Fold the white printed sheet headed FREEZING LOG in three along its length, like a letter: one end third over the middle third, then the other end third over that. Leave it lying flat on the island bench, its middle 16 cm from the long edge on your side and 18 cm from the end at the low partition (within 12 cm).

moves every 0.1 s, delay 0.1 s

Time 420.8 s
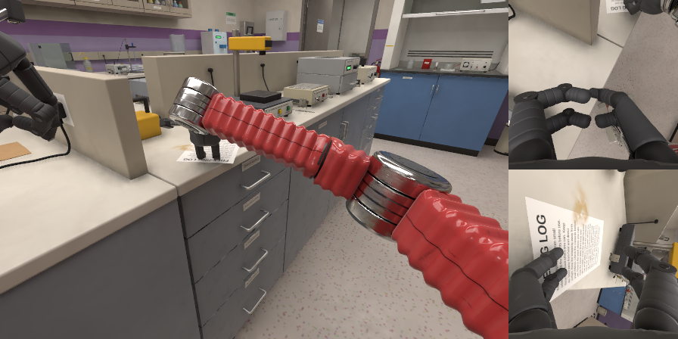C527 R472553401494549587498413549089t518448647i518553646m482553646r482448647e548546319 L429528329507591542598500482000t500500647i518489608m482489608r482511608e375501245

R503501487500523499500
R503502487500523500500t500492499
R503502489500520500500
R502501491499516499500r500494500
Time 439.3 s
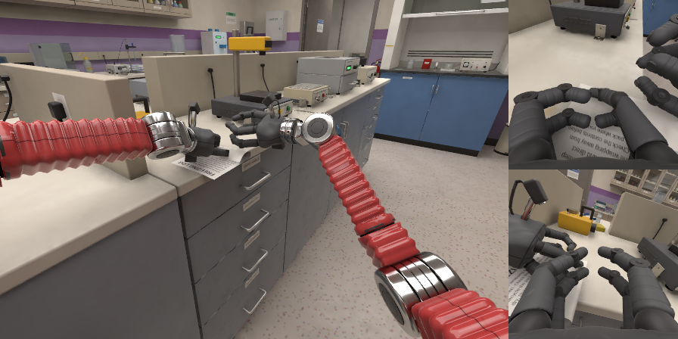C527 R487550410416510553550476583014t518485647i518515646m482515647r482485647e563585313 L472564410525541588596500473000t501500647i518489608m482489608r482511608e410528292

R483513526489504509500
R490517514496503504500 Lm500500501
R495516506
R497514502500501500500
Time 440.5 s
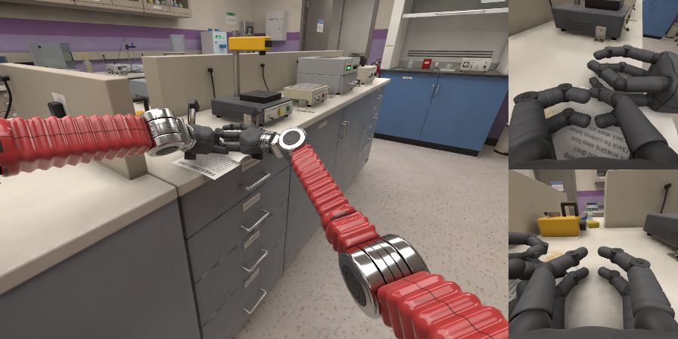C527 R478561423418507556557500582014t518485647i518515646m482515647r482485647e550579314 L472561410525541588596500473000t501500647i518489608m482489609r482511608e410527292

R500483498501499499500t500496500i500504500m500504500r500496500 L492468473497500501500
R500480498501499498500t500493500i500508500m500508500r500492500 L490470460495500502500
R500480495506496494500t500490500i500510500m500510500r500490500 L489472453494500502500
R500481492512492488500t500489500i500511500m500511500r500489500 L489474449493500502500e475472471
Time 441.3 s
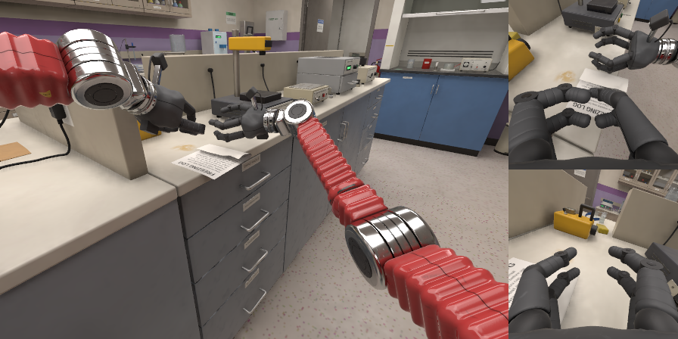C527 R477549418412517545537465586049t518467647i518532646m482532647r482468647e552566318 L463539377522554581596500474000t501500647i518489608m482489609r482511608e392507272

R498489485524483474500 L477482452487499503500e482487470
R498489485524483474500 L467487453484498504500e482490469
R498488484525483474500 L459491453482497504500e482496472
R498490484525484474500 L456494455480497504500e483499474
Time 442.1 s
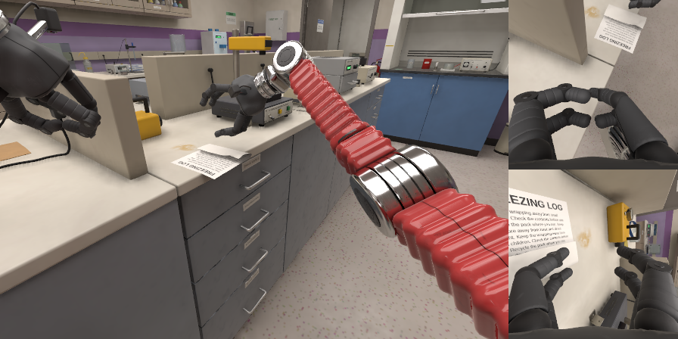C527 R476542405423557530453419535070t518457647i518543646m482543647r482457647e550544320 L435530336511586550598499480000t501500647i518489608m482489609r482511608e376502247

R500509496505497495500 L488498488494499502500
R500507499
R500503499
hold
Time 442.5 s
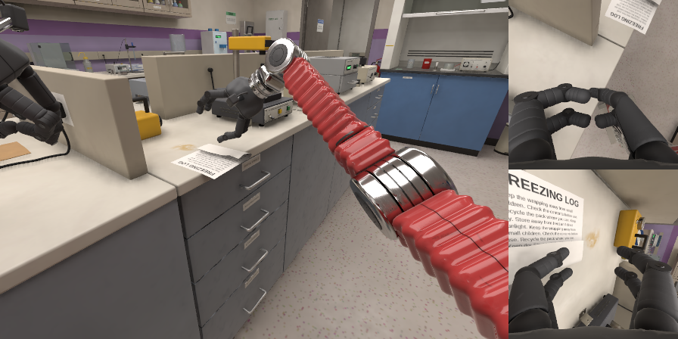C527 R476546403428562531443421523070t518457647i518543646m482543647r482457647e551546320 L428530330508590542598500482000t501500647i518489608m482489609r482511608e375502245

hold
hold
R500502498
R500508497499499501500
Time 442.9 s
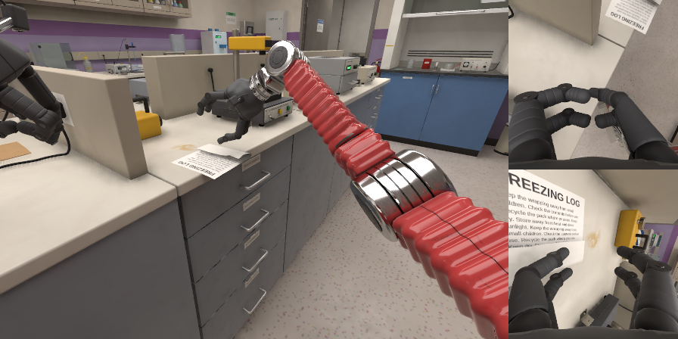C527 R476546403428562531443421523070t518457647i518543646m482543647r482457647e551547320 L428530330508591542598500482000t501500647i518489608m482489609r482511608e375502245

R500515497
R500517497
R500514498
R500510499
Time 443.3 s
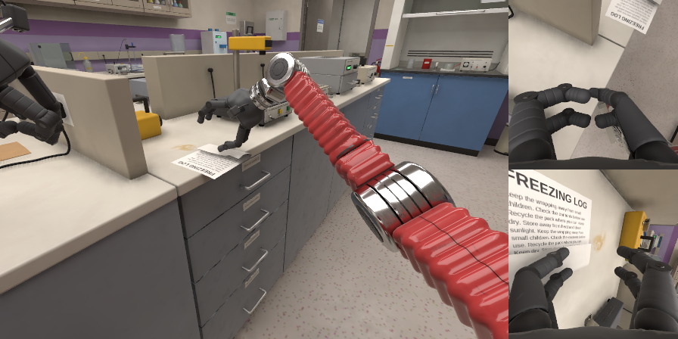C527 R476553402427561529443421523070t518457647i518543646m482543647r482457647e553552320 L428530330508591542598500482000t501500647i518489608m482489609r482511608e375502245

R500506499
R500503499500502500500
R500500499500508500500
R500500500500513500500e510510500
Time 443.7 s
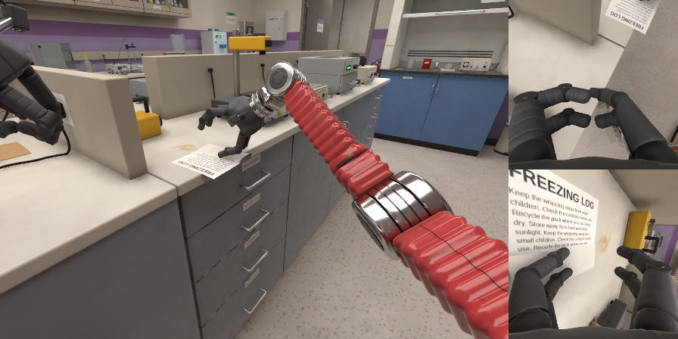C527 R476556402427561530444421524069t518458647i518543646m482543647r482458647e554555320 L428530330508591542598500482000t501500647i518489608m482489609r482511608e375502245

R499500500500519500500
R498500500500524500500
R498499500500525500500t501498500r500498500
R498499500500525500500
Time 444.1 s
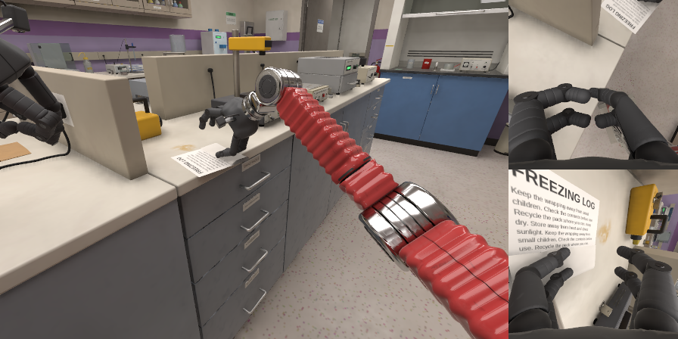C527 R476556403438562549452421539069t518458647i518543646m482543647r482458647e557560320 L428530330508591542598500482000t501500647i518489608m482489609r482511608e375502245

R499499499500525500500t500497500
R499499499500524500500t500497500
R499499499500524500500
R499499499501524500500r500497499
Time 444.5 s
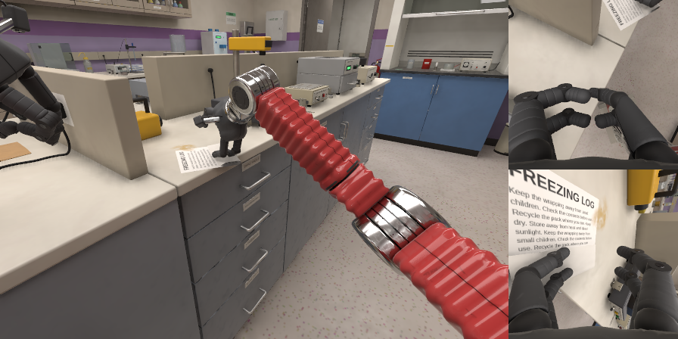C527 R476556404460562568469422554069t519458646i518543646m482543647r482458647e554561319 L428530330508591542598500482000t501500647i518489608m482489609r482511608e375502245

R499500499501524499500
R500500499500524499500
R500500499500524500500t500497500r500498500
R500500498500525500500
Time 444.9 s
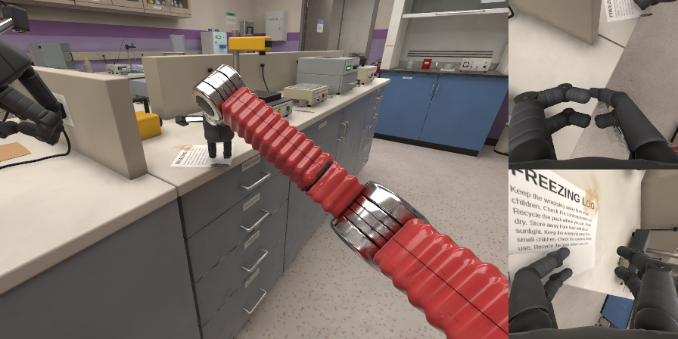C527 R476556404487562578490421561069t519458646i518543646m482543647r482457646e544558318 L428530330508591542598500482000t501500647i518489608m482489609r482511608e375502245

R499500498500525499500r500498501
R499500498500524499500t500496501
R500500498500522499500
R500500498500520500500
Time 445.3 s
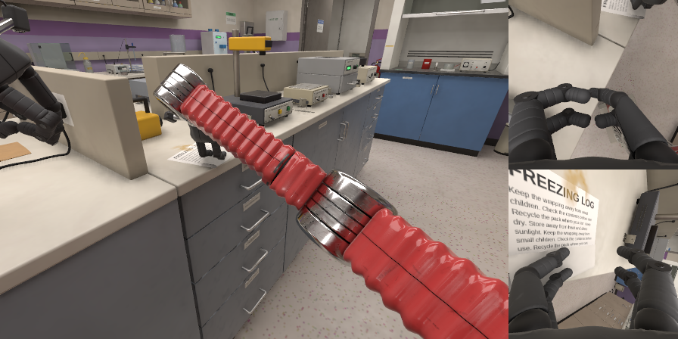C527 R477556404515562577513421560069t518458646i518543646m482543647r482457646e530551314 L428530330508591542598500482000t501500647i518489608m482489609r482511608e375502245

R500500498500514500500r500498500
R500499498500507499500
R501496499499503499500
R501492499
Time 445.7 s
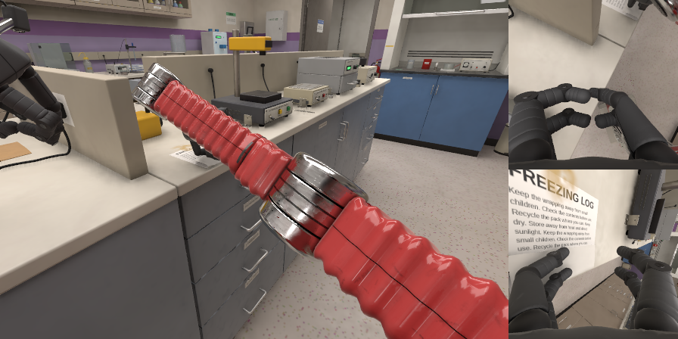C527 R478556403531562572525421556070t518457647i518543646m482543647r482457647e518543309 L428530330508591542598500482000t501500647i518489608m482489609r482511608e375502245

R500486499500498500500r500501500
R499482499500495500500t500504499i500492499m500492499r500508499
R499484499500489500500t500513498i500480497m500481497r500520497
R500490499500483500500t500501499i500502500m500502500r500499500e533517519
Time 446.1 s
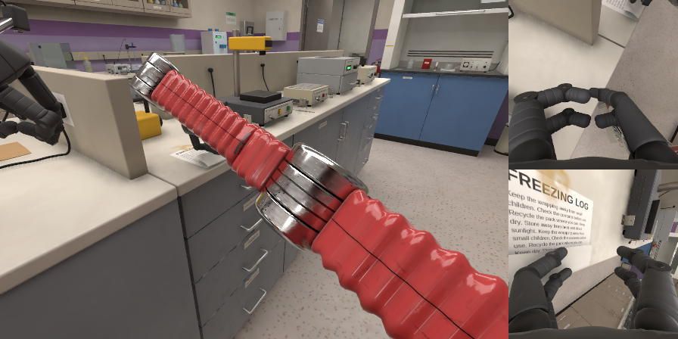C527 R477551403530562573523422557070t519455647i518541646m482541647r482458646e518540308 L428530330508591542598500482000t501500647i518489608m482489609r482511608e375502245

R501493499500480500500t500499500i500507501m500507501r500494501e537520518
R500494499500474500500t500495501i500511502m500511501r500490501e541522516
R498495498500466501500e546525515
R500497499500460501500i500502500r500498500e547523513
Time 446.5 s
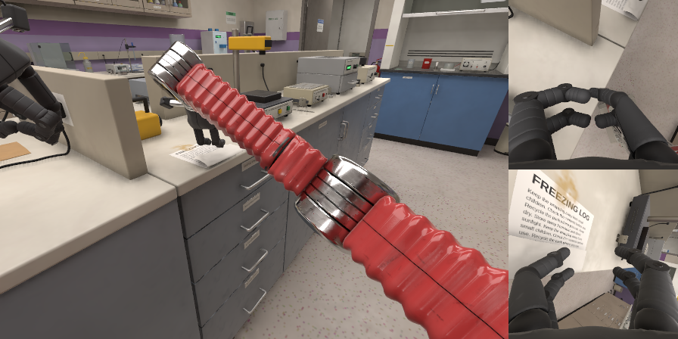C527 R476548403506562578505421562067t519458646i518541647m482541647r482459647e533548315 L428530330508591542598500482000t501500647i518489608m482489609r482511608e375502245

R500497500500459500500
R498496500500459500500
R498496501500459501500
R498496502500460501500
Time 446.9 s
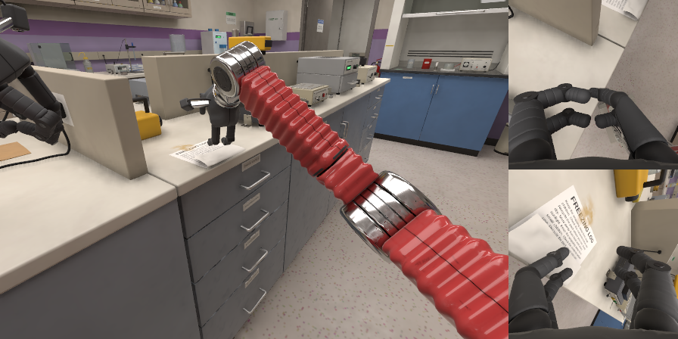C527 R474547403461562568469422554070t519457647i518543647m482542647r482458646e550555319 L428530330508591542598500482000t501500647i518489608m482489609r482511608e375502245

R498496501500463501500
R498496501500469501500
R498497500500477500500
R498498499500486500500
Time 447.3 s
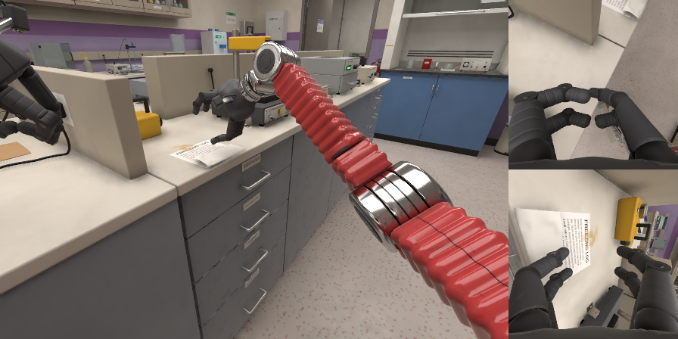C527 R473546403431562538446421531070t519457647i518543647m482542647r482457646e551550320 L428530330508591542598500482000t501500647i518489608m482489609r482511608e375502245

R499498499
hold
hold
hold
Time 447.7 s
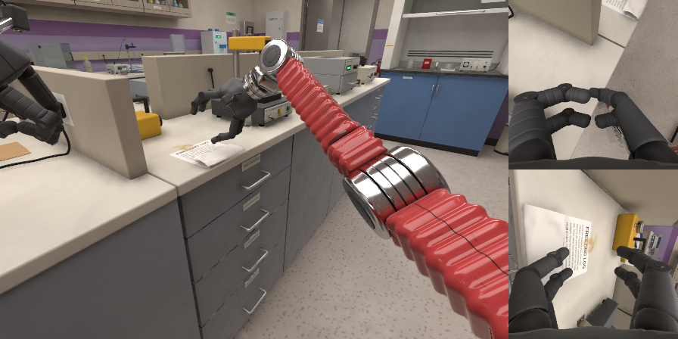C527 R472546402427562529443421524070t519457647i518543647m482542647r482457646e548545319 L428530330508591542598500482000t501500647i518489608m482489609r482511608e375502245

R499505500501500500500
R498512501501499500500
R498518501
R497518500
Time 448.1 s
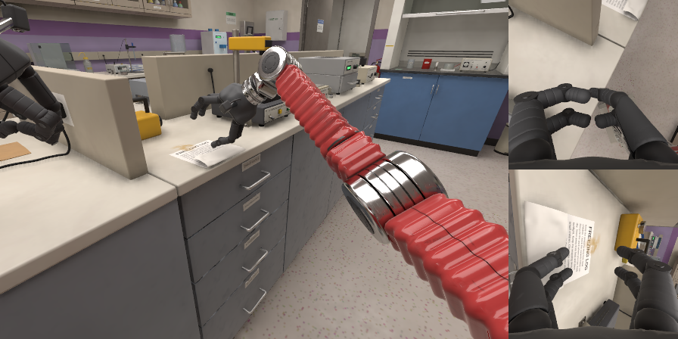C527 R471550403427561529443421523070t519457647i518543647m482542647r482457646e548547319 L428530330508591542598500482000t501500647i518489608m482489609r482511608e375502245

R499515500
R500509499
R500504499500501500500
R501501500500503500500
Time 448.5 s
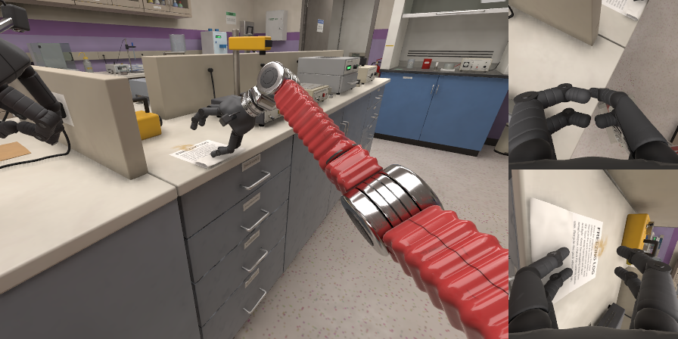C527 R471556403427561529443421523068t518458647i518543647m482542647r482458646e549552319 L428530330508591542598500482000t501500647i518489608m482489609r482511608e375502245

R501501500500508500500
R502500501500514500500t500498500
R503500501501519500500t500497500
R503500501501522500500r500498500
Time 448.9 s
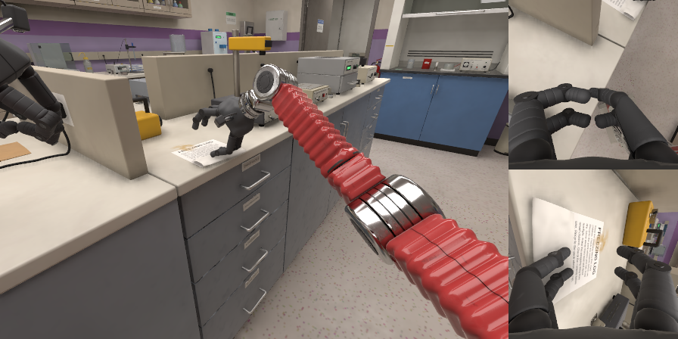C527 R472556404432562540447421531068t519459647i518543647m482542647r482458646e551556319 L428530330508591542598500482000t501500647i518489608m482489609r482511608e375502245

R504500501500524500500t500496500
R504500502500524500500
R504500502500524500500t500496500r500498500
R504500501500524500500t500495500r500497500
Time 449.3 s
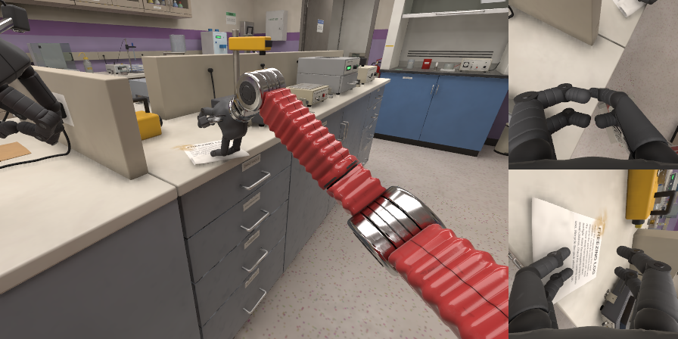C527 R474556405450561561461421547068t519459646i518543647m482542647r482458646e553561319 L428530330508591542598500482000t501500647i518489608m482489609r482511608e375502245

R504500501500524500500
R504500501501524500500
R505500501501525500500t500495500e485493499
R505501500500525500500
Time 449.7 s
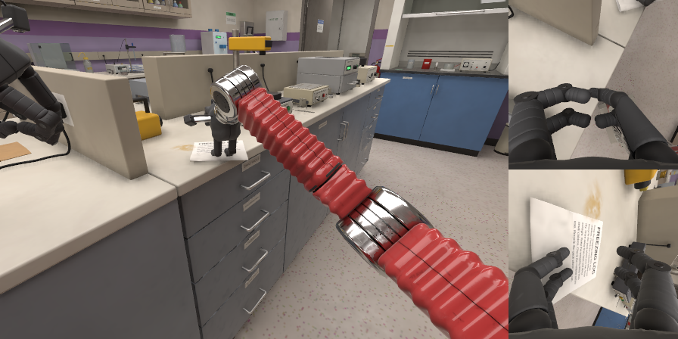C527 R476556406474561575480421558069t519458646i518543647m482542647r482457646e548561319 L428530330508591542598500482000t501500647i518489608m482489609r482511608e375502245

R505501500500524500500
R505501500500524499500
R505501500500525499500
R505501499500524500500t500495501r500497501
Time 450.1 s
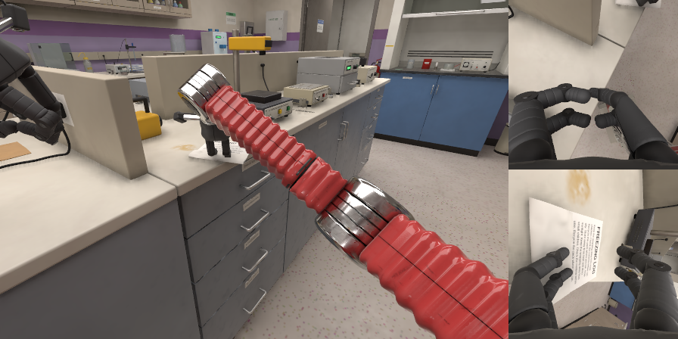C527 R479556407502561579502421561069t519457646i518543647m482542647r482457646e539556317 L428530330508591542598500482000t501500647i518489608m482489609r482511608e375502245

R505501499500523500500
R505501499500520499500
R504501499500514499500
R503501499500508499500
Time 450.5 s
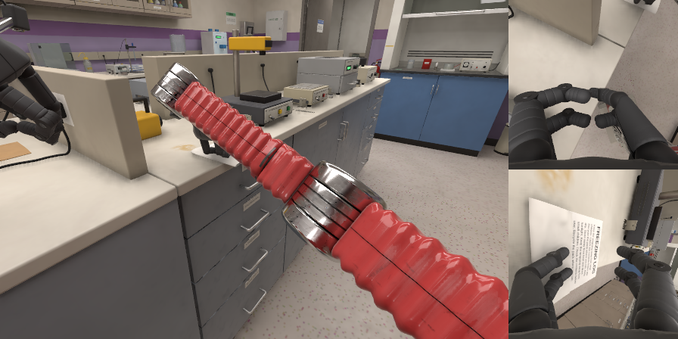C527 R482556406526561575520421558070t519457647i518543647m482542647r482457647e527548313 L428530330508591542598500482000t501500647i518489608m482489609r482511608e375502245

R502498500
R501494500500501500500t499495500
R501488499r500499499
R502482497501500503500t500499500r500501499
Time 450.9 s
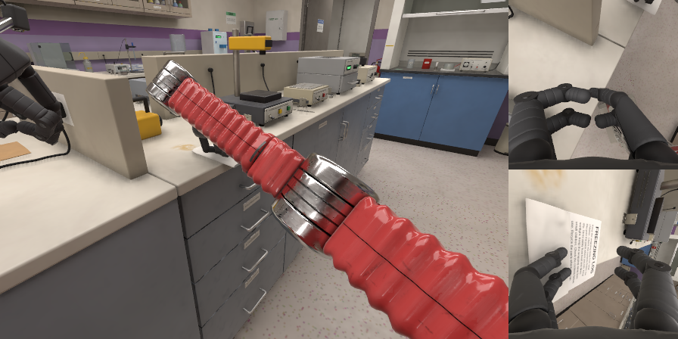C527 R482554406529562573523421557073t518453647i518543647m482542647r482455647e523544311 L428530330508591542598500482000t501500647i518489608m482489609r482511608e375502245

R505482494503501511500t500503500r500502499
R510485492504502519500t501504500
R514490491504503525500r500501500e537526513
R515493489505503529500
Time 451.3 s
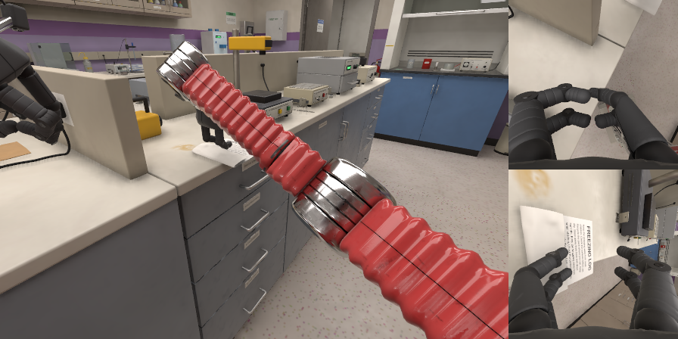C527 R485548404517563576540425553071t518456647i518543647m482542647r482457646e530547314 L428530330508591542598500482000t501500647i518489608m482489609r482511608e375502245

R516495487506503531500
R519496485507504535500 L500499499
R520495485507504538500 L502499501
R519495485507504538500 L506499503502500499500
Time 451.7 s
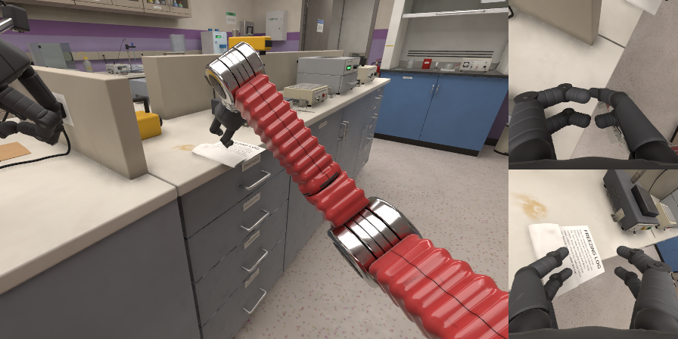C527 R491546398491558581575450544070t519456647i518543647m482542647r482457646e545565317 L428530330508591542598500482000t501500647i518489608m482489609r482511608e375502245

R518497487505504537500t500503500i500497500m500497500r500503500e517547487 L511499508505501499500
R518500492501503537500t500506500i500493500m500493500r500507500e512541485 L517500514508502498500
R517505498496502537500t500509500i500490500m500490500r500510500e504536484 L525500519511502497500
R515510504490499536500t500511500i500489500m500489500r500511500e498528485 L531500523514502497500e507497510
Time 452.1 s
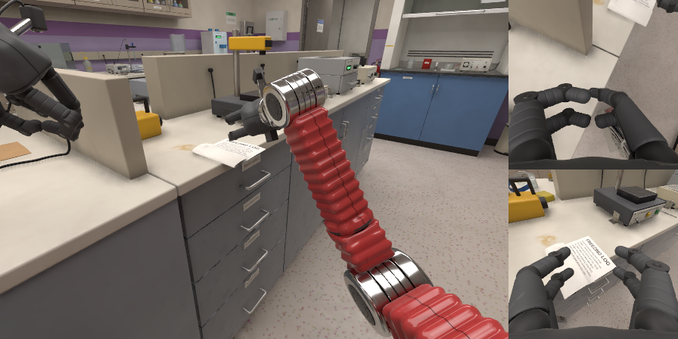C527 R499545394466542584592498539062t519461647i518539647m482538647r482461646e553585312 L434530335511586549598499480000t501500647i518489608m482489609r482511608e376502247

R514513507487497535500t500511500i500489500m500489500r500511500e495522487 L534501526515503497500e509497512
R514513509486497533500t500511500i500489500m500488500r500512500e494518488 L535501528515503496500
R513514510486497532500t500502500i500496500m500497500r500504500e493515489 L533501527515503496500
R512514510486496533500t500510497i500487496m500487496r500513496 L529501526513502496500
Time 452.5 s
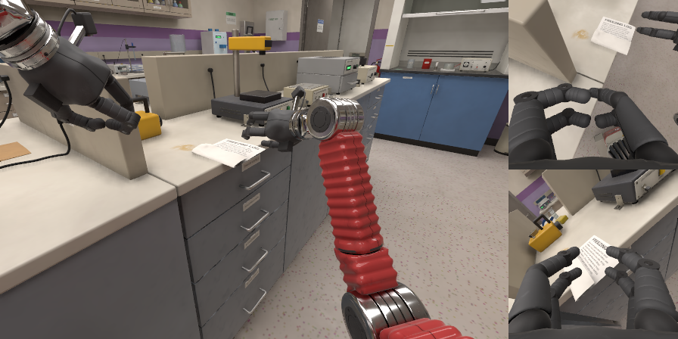C527 R504551398443534575578551537035t519474647i518526647m482525647r482475647e551595306 L449531348516574566597499476000t501500647i518489608m482489609r482511608e380501253

R514515509485496536500t500502500i500499500m500499500r500501500 L527504529511502497500
R514517510484496535500t500504500i500498501m500498501r500502501 L522508533508501498500
R511519509484496534500t500506498i500491498m500491498r500509498 L517511536506501499500
R509522507483496533500t499500500i500500501m500500501r500499500 L513513538
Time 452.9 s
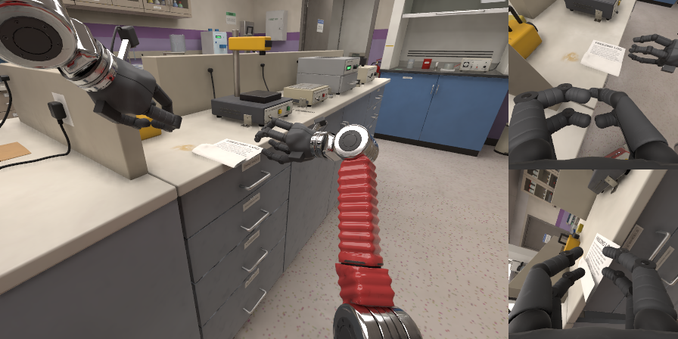C527 R509558402425516564538590523027t519479646i518521646m482521646r482479646e547600302 L460534362520563575597500474000t501500647i518489608m482489609r482511608e386502262

R506522504483496528500t500501501i500499501m500499501r500501501 L510514537e520507524
R502518501487497519500t500506499i500490497m500490497r500509498 L508512532
R500511499492498511500t500520492i500471486m500471486r500529487 L506508524
Rt500500501i500502501m500502501r500498501 L503504515
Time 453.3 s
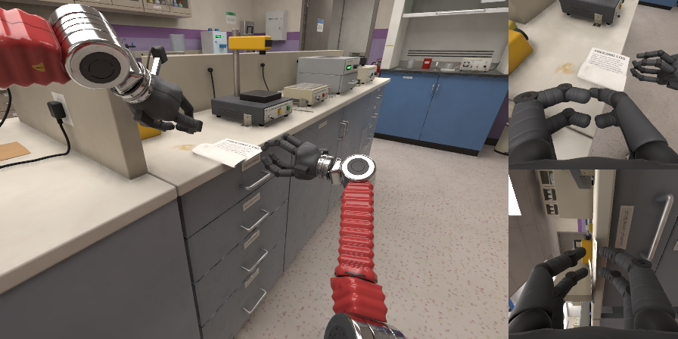C527 R511567404419500558502600502011t518485645i518512644m482512644r482487644e543603298 L464540377521562575596500473000t501500647i518489608m482489609r482511608e394505272

L502502509
Rr500489504
hold
Rt500499500
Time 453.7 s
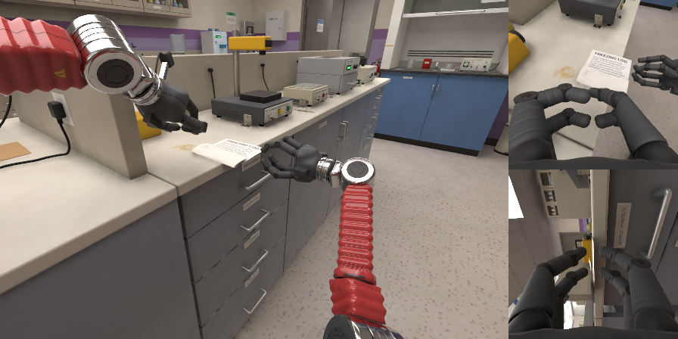C527 R511568404418500558500600500018t518483647i518517647m482517647r482483646e543604298 L465541381521562576596500473000t501500647i518489608m482489609r482511608e397506276

hold
L500500502
L499503506
L499509512
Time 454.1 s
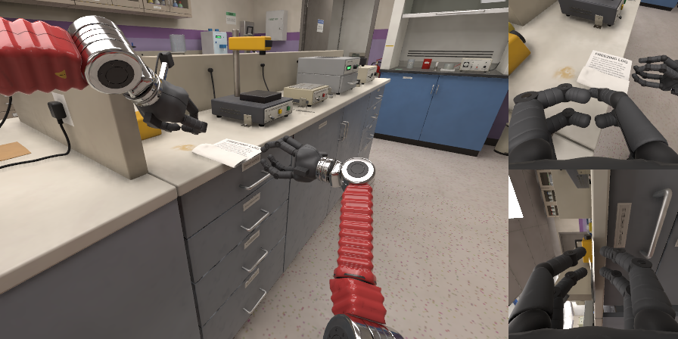C527 R511568404418500558500600501019t518482647i518518647m482517647r482482646e543604298 L465541382521562576596500473000t501500647i518489608m482489609r482511608e397507276

L499514519
L500517524
L499520527
R499498500t500502500i500498500m500498500r500502500 L499521528
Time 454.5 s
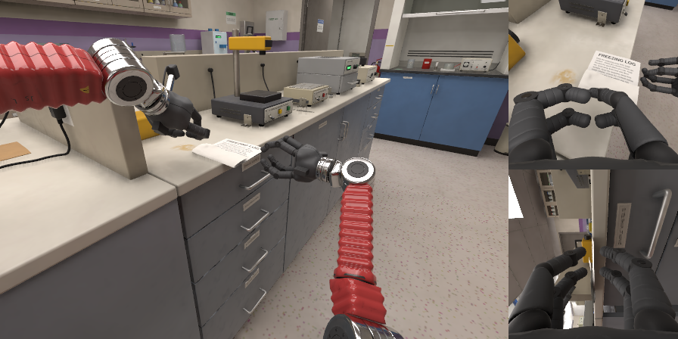C527 R511568404418500558500600501019t518482647i518518647m482517647r482482646e543604298 L464548391521562576596500473000t501500647i518489608m482489609r482511608e400511281

R497499502t500504499i500494498m500494498r500504499 L499520526501500499500
R494498504t500501500i500499500m500499500r500500501 L499519520
R491498506500499500500i500500501r500501500 L499517512
R489498507i500501501m500501501 L500516505e503506503
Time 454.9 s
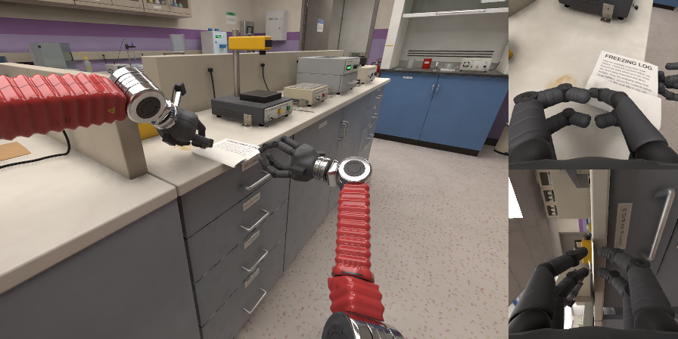C527 R509568405418500557500600501014t518485646i518515646m482515646r482484646e542603298 L464558402522562576596499473000t501500647i518489608m482489609r482511608e406519287

R489498508500499500500r500501500 L500514501
R490498506500499500500 L500511499
R492498505500499500500 L500508499
R495499503 L500504499
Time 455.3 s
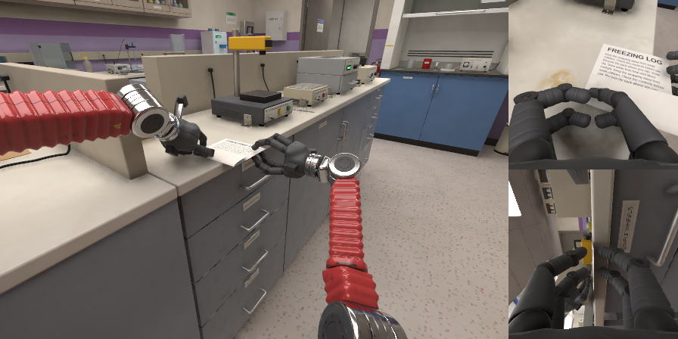C527 R504568408417500556500600500016t518484647i518516647m482515647r482485647e541600301 L464564403522561576596499473000t501499647i518489608m482489609r482511608e407522289

Lt499501500
hold
Rt500501500i500498500m500498500r500501500 L499503500t498502500
Rt500505500i500494500m500495500r500505500
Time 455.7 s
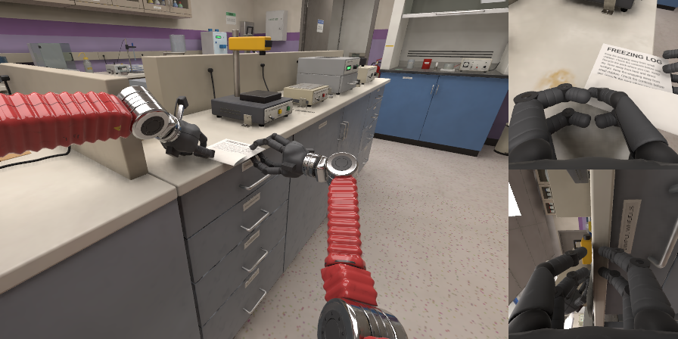C527 R503568409417500556500600500016t518484647i518516647m482515647r482485647e541599301 L464564403522561576596499473000t501499647i518489608m482489609r482511608e406522289

Rm500494500
Rt500505500i500494500m500494500r500505500 Lt498501499
Rt500505500i500494500m500494500r500505500
Rt500505500i500494500m500494500r500505500 Lt498503500
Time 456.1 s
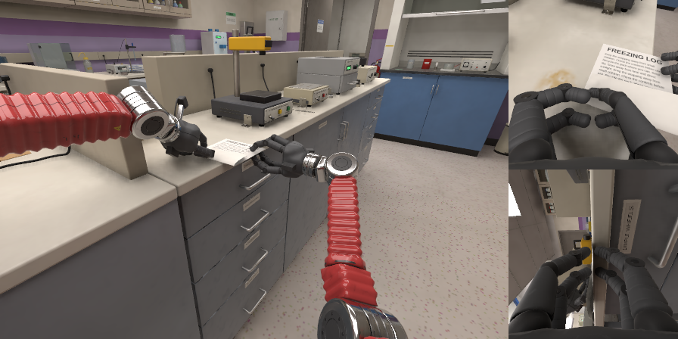C527 R503568409417500556500600500003t518490647i518509647m482509647r482490647e541599301 L464564403522561576596499473000t501500646i518489608m482489609r482511608e406522289

Rt500505500r500505500 Lt498500500
Rt500506499i500493499m500493499r500506499
Rt500507499r500507499 Lt497502500
Rt500503499i500496498m500495498r500506499 Lt497500499
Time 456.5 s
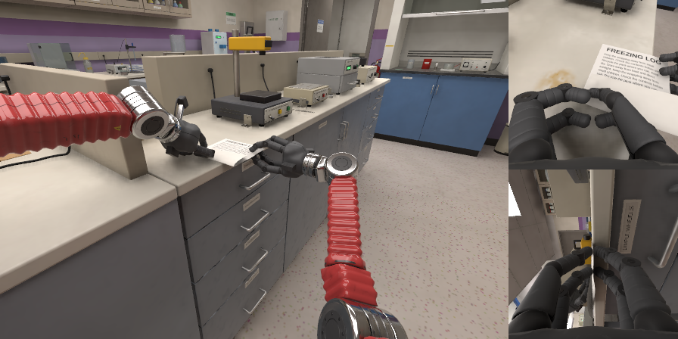C527 R503568409417500556500600500000t518492648i518508649m482507648r482491648e541599301 L464564403522561577596499473000t501500646i518489608m482489609r482511608e406522289

Rt500508496i500488495m500489495r500511495 Lt498503500
Rt500513494i500481491m500482491r500517492 Lt498501499
R500497500502500499500t500516492i500477488m500477488r500522489 Lt498504500
R500496499506500496500
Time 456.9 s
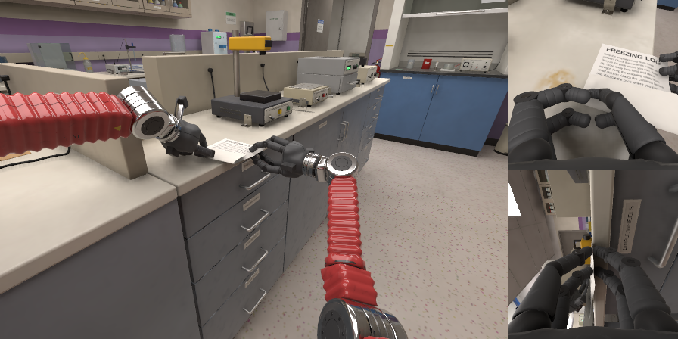C527 R503568409417500556501600501000t518492648i518507648m482507649r482492648e541599301 L464564403522561576596499473000t500499645i518489608m482489609r482511608e407522289

R500493499512500492500 Lt498506501
R499489498520500486500
R499486497526500482500 Lt498508502
R498486496528500481500 Lt498507502
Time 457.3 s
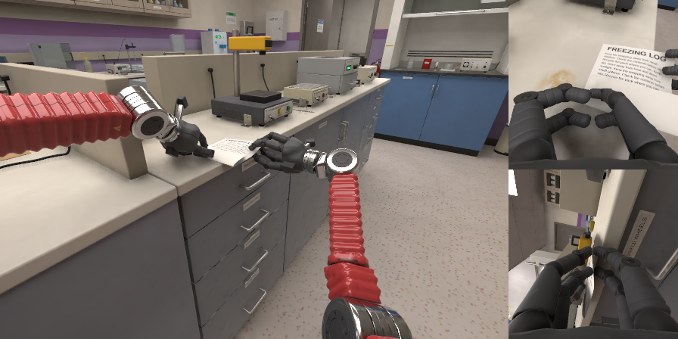C527 R503565409417500556516596523000t519492648i518507648m482507649r482492648e543599302 L463564403522561577596499473000t500501645i518489608m482489609r482511608e406522289

R498487496529500481500 Lt498507502
R497488495529500481500 Lt498508502
R496488494529500480500 Lt498509502
R495489492529500481500 Lt498510502
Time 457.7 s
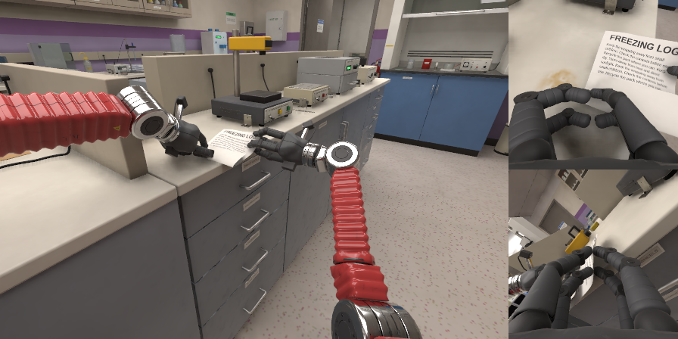C527 R502559407417500556541568561000t519492648i518507648m482507649r482492648e547599303 L463564403521561577596500473000t500503646i518489608m482489609r482511608e406522289

R495491492528499481500 Lt498510502
R495492492529500480500
R495493491529500481500
R495495491529500481500
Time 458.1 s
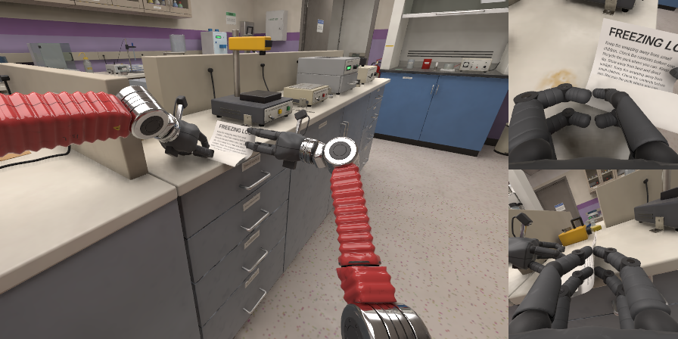C527 R500556404417500556554522581000t519492648i518507648m482507649r482492648e551600302 L463564403521561577596499473002t500507646i518489608m482489609r482511608e406522289

R495496491528499481500
R494498491528497480500 Lt499506502
R495498492528495479500 Lt499505502
R495499492527492478500
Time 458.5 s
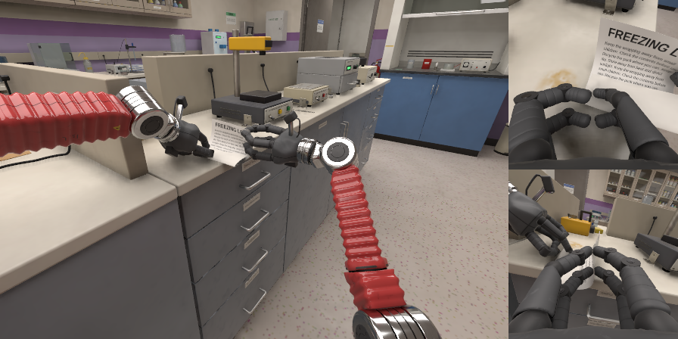C527 R497555400416501554551471581000t519492648i518507648m482507649r482492648e555602302 L463564403521561577596499473002t500507646i518489608m482489609r482511608e406522289

R496501493526491476500
R496502493525492475500
R496502493525492474500
R495503493524493474500
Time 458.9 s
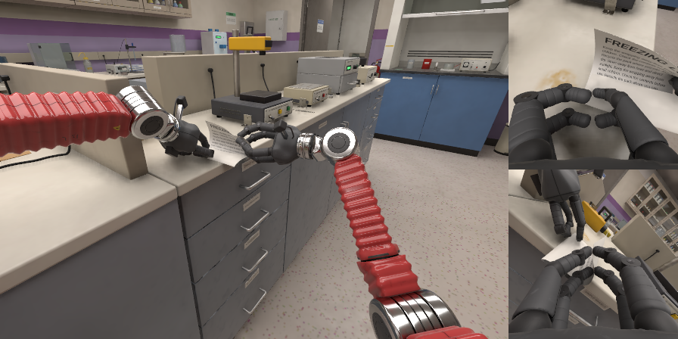C527 R495557397412513546523427565000t519492648i518507648m482507649r482493648e563598305 L463564403522561577596499473002t500507646i518489608m482489609r482511608e406522289

R496504494524495475500
R496505493524497476500
R495505492521498479500
R494505491517499484500i500478489
